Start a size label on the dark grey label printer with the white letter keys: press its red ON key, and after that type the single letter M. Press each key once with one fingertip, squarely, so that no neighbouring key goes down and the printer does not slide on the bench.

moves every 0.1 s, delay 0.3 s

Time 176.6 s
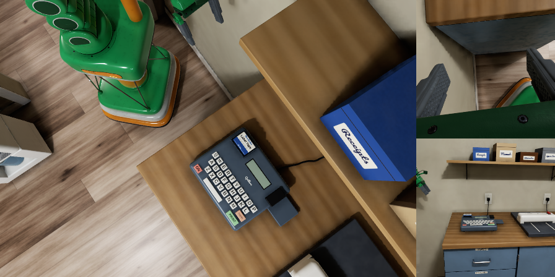C583 R502686350534584458424499435094e425589364

hold
R499500493499499500500
R498502482497497501500
R498504470496495502500
R497505460495493503500
R495505453493492503500
R495506451492491503500
R496507451492491504500
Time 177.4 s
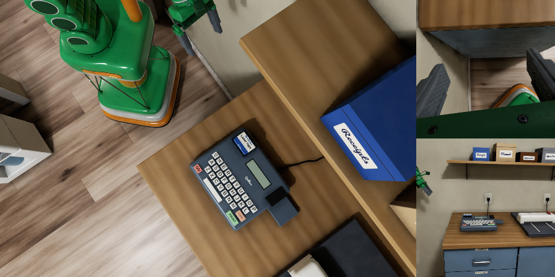C583 R501688338535583456429493430094e423591359

R495509451492491504500
R495510453493491503500
R495511453493491503500e505506487
R495511452492491504500
R496511452492491504500
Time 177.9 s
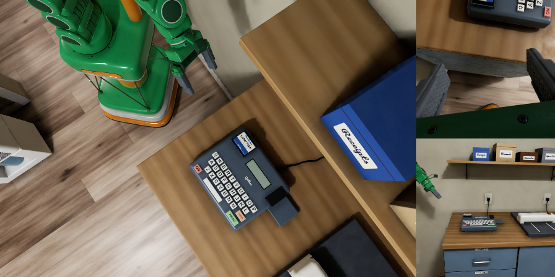C583 R499692312537579451442478421094e423593352

R496510454492492503500e522505499
R496511458493492502500e520507495
R496512461494492503500e513509483
R496512463494492503500e498512464
R497510463494493503500e483515450
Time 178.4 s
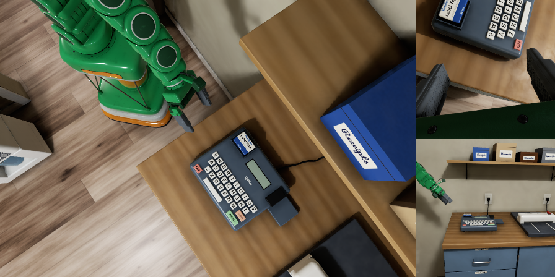C583 R497698287540574447457464417094e431597347

R498512462494493502500e479519446
R497513462493493503500e482521452
R498510470494494502500e485518463
R498507478496495501500e488514473
R499505487497497501500e493509484
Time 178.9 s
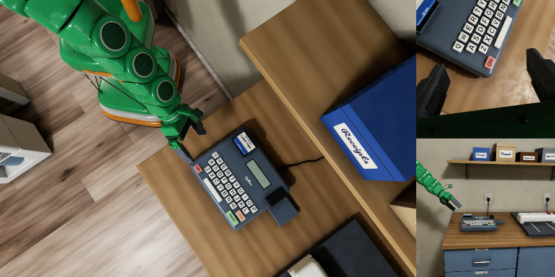C583 R495705266543571445471453417094e426605324

R500502495
hold
hold
R500502493
R500505484
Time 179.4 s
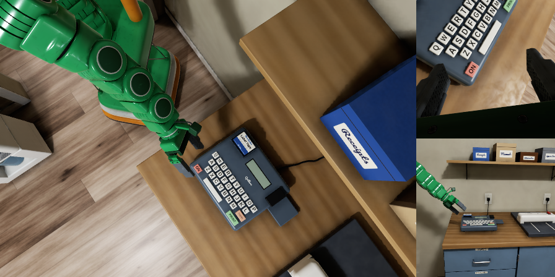C583 R494707260545569444476449417094e423609317

R500509476
R501512472
R500517473
R499521477
R500519485
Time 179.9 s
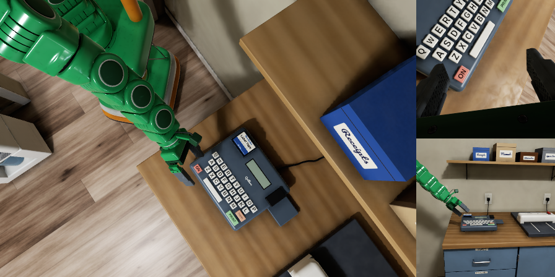C583 R495711250545569444476449417094e424613309

R500515493
R500512498
R500511500
R501511501
R500510501
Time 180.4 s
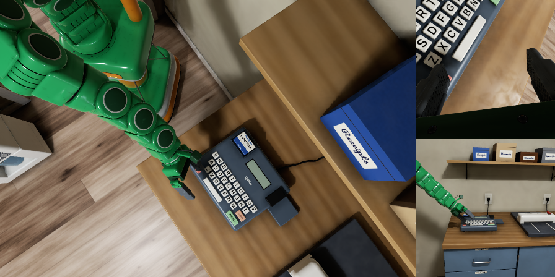C583 R494720243545569444476449418094e422622299

R500506500
R500502500
R500498500
R500493500
R500489500
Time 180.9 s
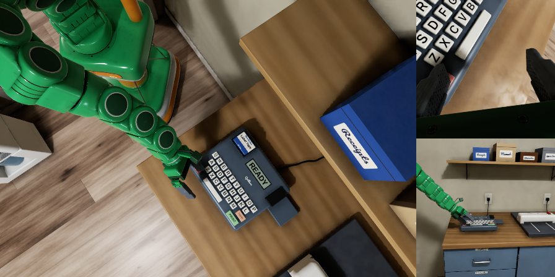C583 R495723244545569444476449417093e421626297

R501487499
R507485494
R515484486499499499500
R525487476498499498500
R533493471498499498500
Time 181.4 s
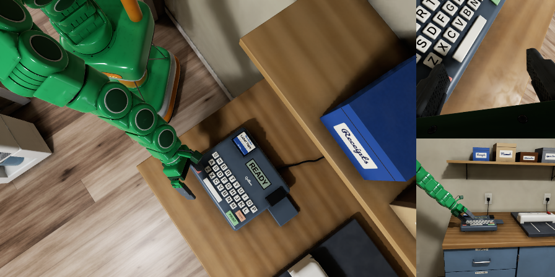C583 R496718243545570444476449417094e425620300

R534497469498499498500
R532500471498499498500
R526501475
R519501482498500499500
R510500490
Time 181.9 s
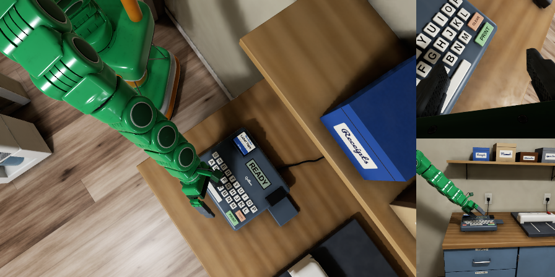C583 R512715228548567443476448418094e443621296

hold
R500499500499499499500
hold
hold
R499500499
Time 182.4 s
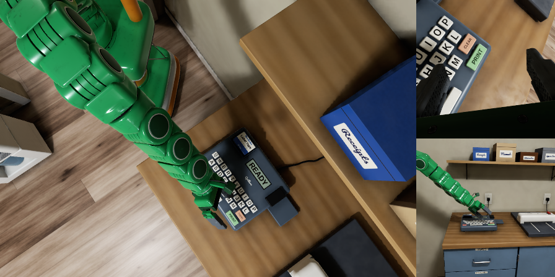C583 R518715223549566442476447419094e448623294

hold
R499500499
R498499499
hold
hold
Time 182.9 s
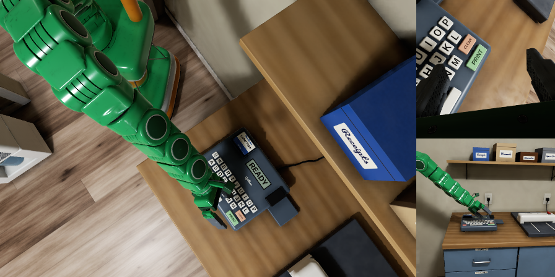C583 R517715222549565442476447419094e447624293

hold
R504501495
R508502489
R511505484
R513506483
R511507486
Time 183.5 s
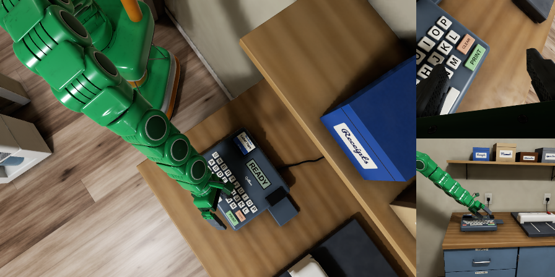C583 R518715221549565442476446419094e449624292

R506508490
R502508496
R501509499
R500510500
R500510500
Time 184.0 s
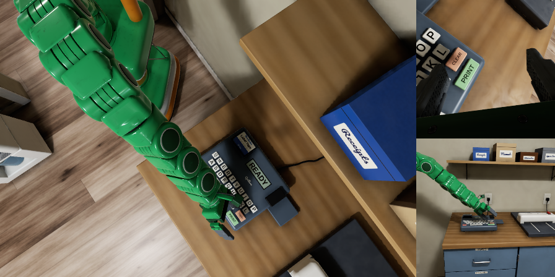C583 R523719214549566443476447419094e455629288

R500506500
hold
R500498501
R500493501
R501490501
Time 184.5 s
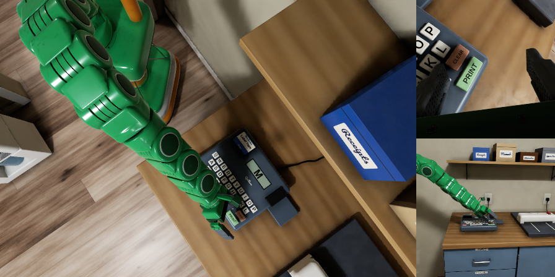C583 R523723214549565442476447419093e453632286

R500487500
R498480501
R496473504
R491466510
R486463517
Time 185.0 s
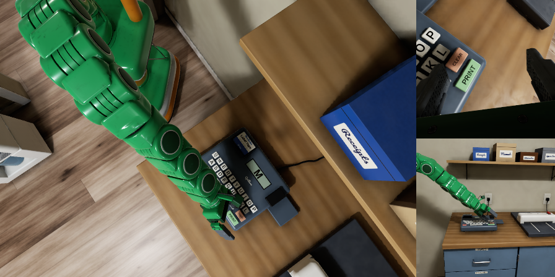C583 R523718214549565442476447419094e455627290

R482466521
R481469522
R484478519
R487485515
R493493509
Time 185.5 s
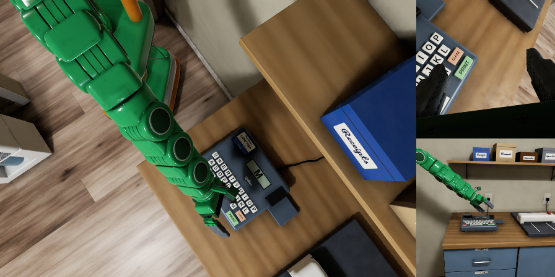C583 R516700222549565442476446419094e450612304

R498498503
hold
hold
hold
hold
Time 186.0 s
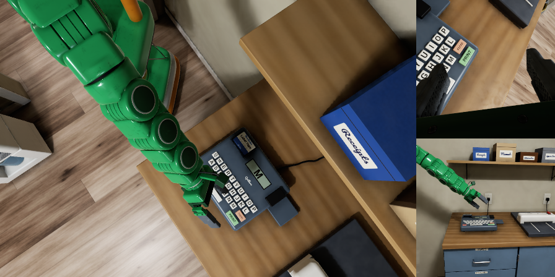C583 R512695227549565442476446419094e448608309

R501500501
hold
hold
hold
hold
hold
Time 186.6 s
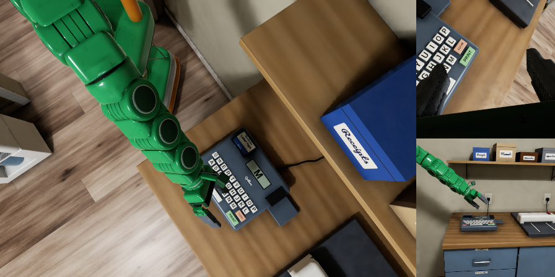C583 R512695227549565442476446419094e448608309

hold
hold
hold
hold
hold
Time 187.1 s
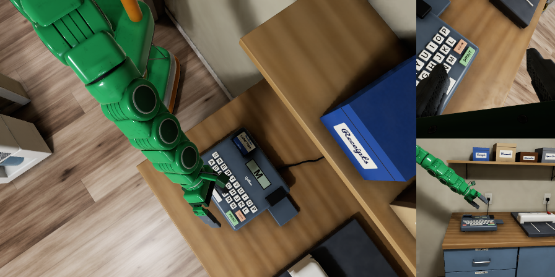C583 R512695227549565442476447419094e448608309

hold
hold
hold
hold
hold
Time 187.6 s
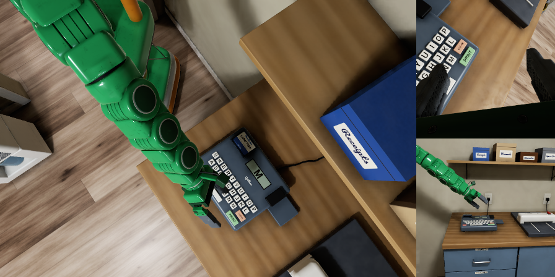C583 R512695227549565442476446419094e448608309

done
